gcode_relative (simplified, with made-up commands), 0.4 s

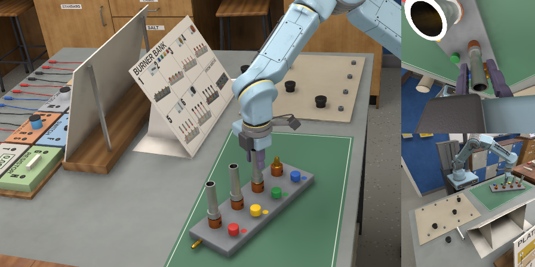R 527 277 111, 0 0 -100, 74 -67 0, 31. Base. Camera 262 1320 860, 31 -80 -52, -95 -30 -11

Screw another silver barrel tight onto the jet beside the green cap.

G91 G1 X-2.4 Y-2.4 Z0.5 A0.3 B0.2 C16.7 S31.2
